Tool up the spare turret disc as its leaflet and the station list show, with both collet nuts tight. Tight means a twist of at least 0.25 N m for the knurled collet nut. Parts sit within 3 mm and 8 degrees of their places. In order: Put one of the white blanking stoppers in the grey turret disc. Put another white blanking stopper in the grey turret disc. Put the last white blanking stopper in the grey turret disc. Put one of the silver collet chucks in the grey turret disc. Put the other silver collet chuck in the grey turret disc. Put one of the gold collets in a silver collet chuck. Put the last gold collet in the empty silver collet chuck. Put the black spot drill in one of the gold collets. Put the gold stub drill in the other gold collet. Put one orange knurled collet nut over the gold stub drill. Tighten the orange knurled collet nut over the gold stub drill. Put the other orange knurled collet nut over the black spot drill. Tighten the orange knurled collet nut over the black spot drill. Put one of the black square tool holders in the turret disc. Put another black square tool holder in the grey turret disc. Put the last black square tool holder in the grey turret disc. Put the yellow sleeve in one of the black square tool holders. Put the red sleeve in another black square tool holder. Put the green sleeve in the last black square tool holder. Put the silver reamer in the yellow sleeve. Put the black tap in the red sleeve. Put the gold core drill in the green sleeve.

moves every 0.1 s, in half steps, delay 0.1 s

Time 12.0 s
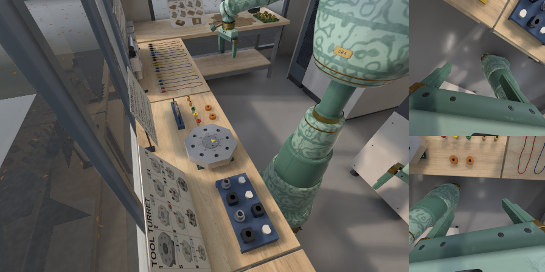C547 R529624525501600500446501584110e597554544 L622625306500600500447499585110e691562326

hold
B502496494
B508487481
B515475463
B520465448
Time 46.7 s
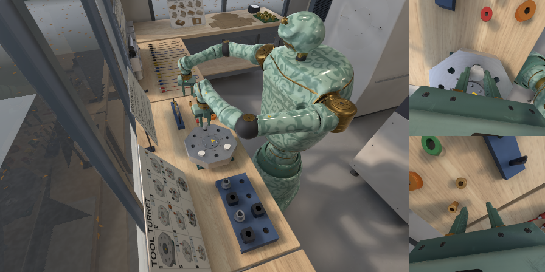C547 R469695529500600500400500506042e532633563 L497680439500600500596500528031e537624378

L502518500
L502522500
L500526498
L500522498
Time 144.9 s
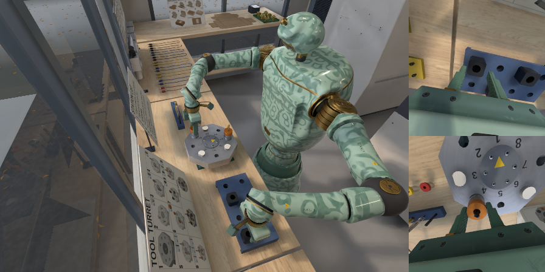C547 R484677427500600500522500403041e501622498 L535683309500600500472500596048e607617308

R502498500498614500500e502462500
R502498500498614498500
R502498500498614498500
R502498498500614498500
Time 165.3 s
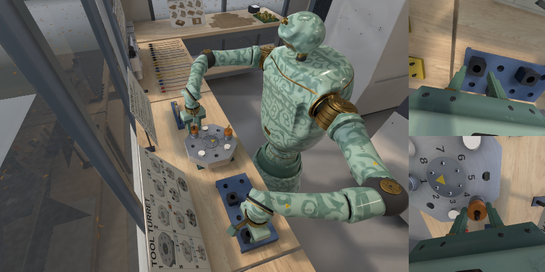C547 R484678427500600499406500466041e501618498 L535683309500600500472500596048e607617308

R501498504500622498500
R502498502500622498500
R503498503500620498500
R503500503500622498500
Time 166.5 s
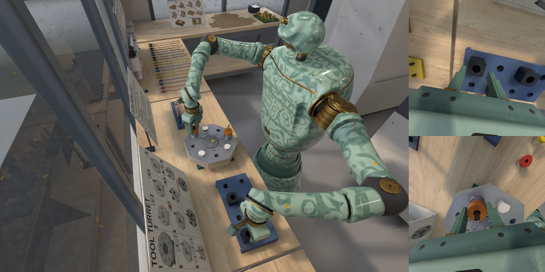C547 R483679428500600500551500586041e504598493 L535683309500600500472500596048e607617308

hold
hold
R507498497500498498512
hold
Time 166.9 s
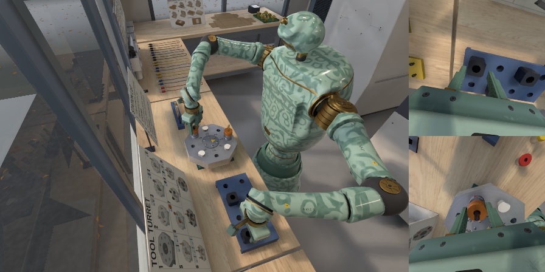C547 R483679428500600500552500586041e504598493 L535683309500600500472500596048e607617308

hold
hold
R500500502498492500500
R498500502500450502500
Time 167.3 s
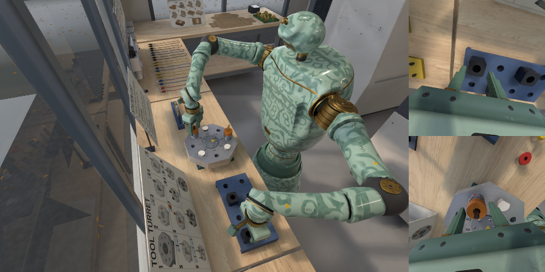C547 R484678427501600500551499586053e504598492 L535683309500600500472500596048e607617308

R496500501500406502500
R496500499500384500500
R498500500500380500500e493532511
R502498498500378502500
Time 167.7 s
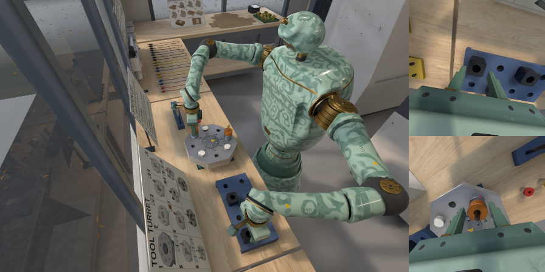C547 R483679427501600500485501599053e503604495 L535683309500600500472500596048e607617308

R502498498500380502500
R502500498502380502500
R502500498502380502500
R502500500500380500500
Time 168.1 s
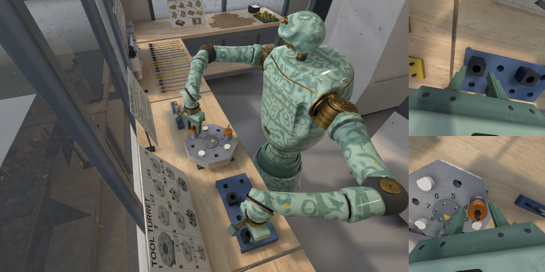C547 R484678427500600500413500550053e501610496 L535683309500600500472500596048e607616308

R504500501500378500500
R504500501500378502500
R504500501500380502500
R502498502500380502500
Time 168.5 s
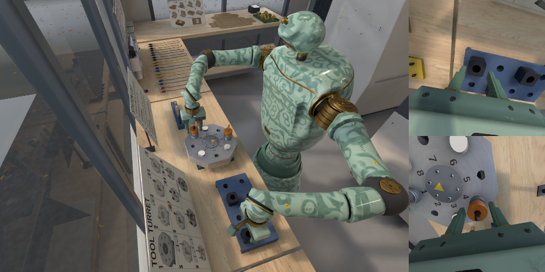C547 R484678427501600499407500463053e501618498 L535683309500600500472500596048e607616308

R502498502502380502500
R503500503502380502500
R503500503500380502500
R502500502500380500500
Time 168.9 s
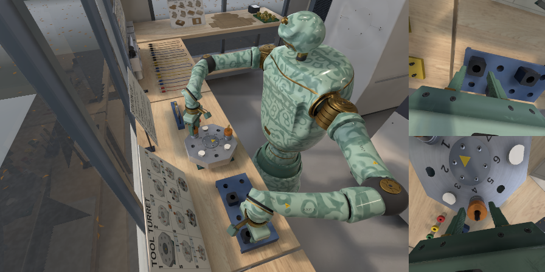C547 R485678427500600500470500405053e501625498 L535683309500600500472500596048e607616308

R502500502500380500500
R500500502500378502500
R499500504500378502500
R499500504502380502500
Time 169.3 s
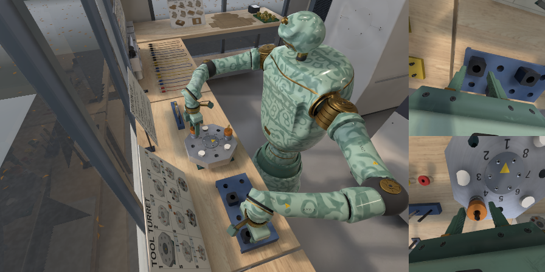C547 R484679428501600499556499417053e502631498 L535683309500600500472500596048e607616308

R500500502502380502500
R498498502500380500500
R498498502500388500500
R500500500500428502500
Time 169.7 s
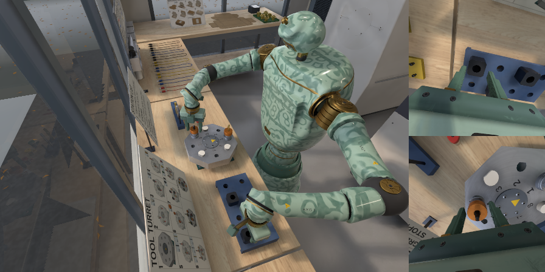C547 R484678428501600500600499491053e503637497 L535683309500600500472500596048e607616308

hold
R502498500500496500500
hold
R500500502
hold
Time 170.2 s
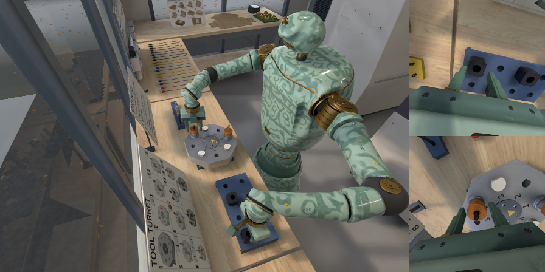C547 R484678428501600499599499513053e504640496 L535683309500600500472500596048e607616308

R500498500500502500460
R502498500500500500460
R502498500500500500460
R502500500500500500490
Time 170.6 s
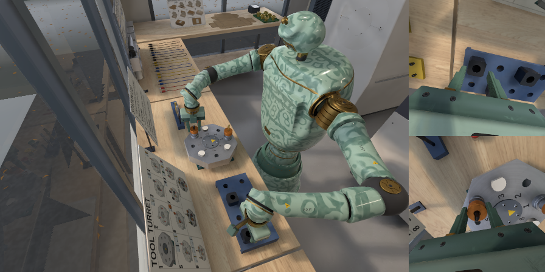C547 R484678428501600499599499512041e504640496 L535683309500600500472500596048e607616308

R502500500500508500490
R500500498500548500490
R501500496500592500500
R501500496500612500500
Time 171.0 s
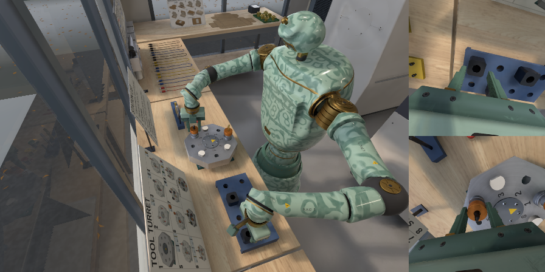C547 R484678428501600500600499498041e504639496 L535683309500600500472500596048e607616308

R501500496498616500500
R500500498498618500500
R500500498500618500500
R500500500500616498500
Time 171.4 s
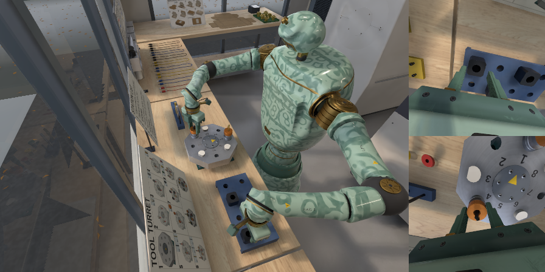C547 R484679428500600500565499424040e502632498 L535683309500600500472500596048e607616308

R500500500498616498500
R500500500498618500500
R500500500498618500500
R500500500498616498500
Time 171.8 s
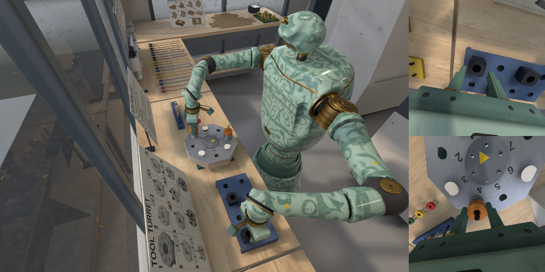C547 R484679427500600500484500401040e501625498 L535683309500600500472500596048e607616308

R500500500498616498500
R500500502498616500500
R500500502500616500500
R500500502500616500500
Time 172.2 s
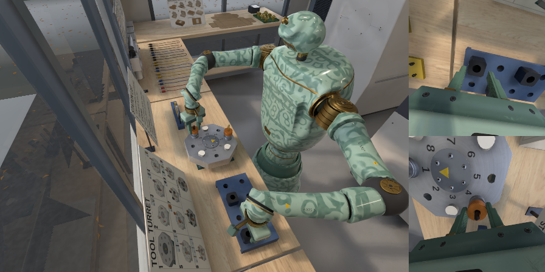C547 R484679427500600500415500448040e501619498 L535683309500600500472500596048e607616308

R502500502500616498500
R502500502500616498500
R502500502500614498500
R503500503500594498500
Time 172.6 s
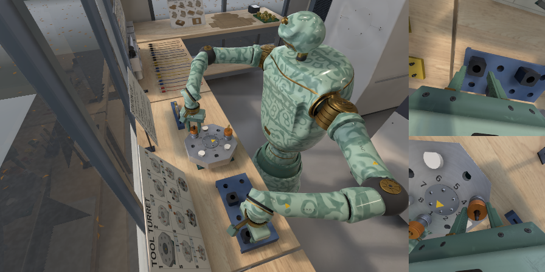C547 R484679427500600500405500531040e501612497 L535683309500600500472500596048e607616308

R503500503500572498500
R504500501500560498500
R504500501500554498500
R504498501498534498500
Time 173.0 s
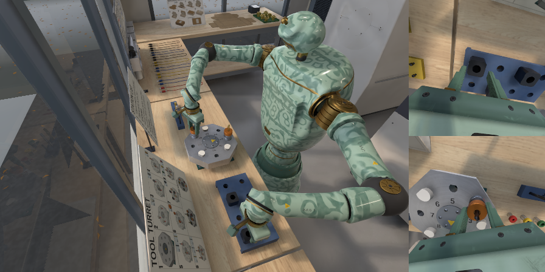C547 R484679427500600500438500579040e502608496 L535683309500600500472500596048e607616308

hold
hold
R504498501500518500500
R504498501500530500500
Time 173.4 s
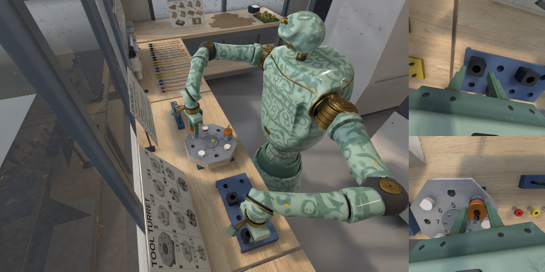C547 R484679427500600500450500587040e502607496 L535683309500600500472500596048e607616308

R504498501498522500500
hold
R504498501500504498500
hold
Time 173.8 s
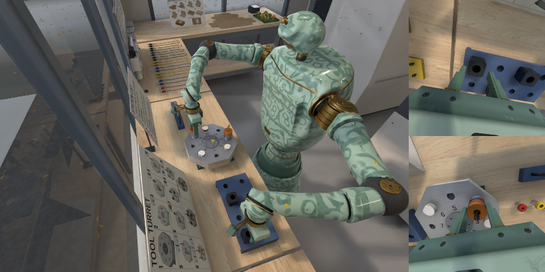C547 R484679427500600500462500593041e502606496 L535683309500600500472500596048e607616308

hold
R504498501500490500500
R504498501500478500500
R504498501500480500500
